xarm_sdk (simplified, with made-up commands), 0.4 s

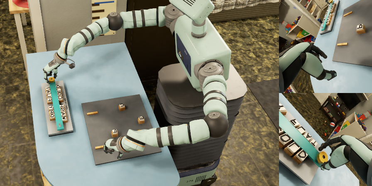R 743 -152 59, 1 0 -100, 100 5 1, 13, tips -3 21 105, 28 56 106, 5 38 58. L 556 379 105, 0 0 -100, -74 67 0, 27, tips 12 -12 104, 13 -67 105, 5 -36 62. Base. Camera 764 1157 1308, -25 -65 -72, -96 28 8
right.set_servo_cartesian([742.8, -151.6, 58.5, 179.5, 0.0, 93.1])
right.set_gripper_position(133)
right.move_thumb(-2.7, 21.5, 104.8)
right.move_index(28.0, 55.7, 105.7)
right.move_middle(5.2, 37.7, 57.8)
left.set_servo_cartesian([555.8, 378.7, 104.9, -179.8, -0.1, -131.9])
left.set_gripper_position(289)
left.move_thumb(12.3, -11.9, 104.2)
left.move_index(12.6, -67.3, 105.0)
left.move_middle(5.3, -36.5, 62.3)
base.move(0.0, 0.0, 0.0)

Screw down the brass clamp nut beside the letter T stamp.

right.set_servo_cartesian([742.8, -151.5, 58.5, 179.4, 0.0, 93.1])
right.set_gripper_position(0)
right.move_thumb(7.2, 32.3, 104.2)
right.move_index(21.9, 45.2, 103.6)
right.move_middle(5.2, 37.7, 57.1)
left.set_servo_cartesian([555.7, 378.6, 105.0, -179.7, -0.1, -131.9])
left.move_thumb(12.2, -11.6, 104.2)
left.move_index(12.6, -67.5, 105.0)
left.move_middle(4.9, -36.6, 62.1)
base.move(-0.1, 0.0, 0.0)
